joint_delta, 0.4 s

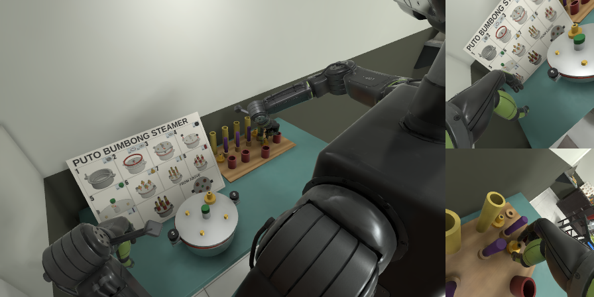R joints 82 37 -109 83 58 -90 133, 530 -309 860, -1 0 -100, 19 -98 0, 15, tips 15 26 125, 16 69 125, 6 43 74, -10 40 66, -21 39 59. L joints 8 25 33 126 49 -111 -22, 369 368 972, 0 0 -100, -93 36 0, 41, tips 15 -19 124, 23 -75 125, 6 -75 125, -10 -40 66, -22 -39 60. Torso joints 461. Base. Camera 11 356 1470, 61 -49 -62, -66 -75 -6

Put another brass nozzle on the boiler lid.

R499498501497500500499493t500503499i500496500m500500499r500500500l500500499 L500500500500500500500501t500500500i500501500m500500500r500500500l500501500 B500500500
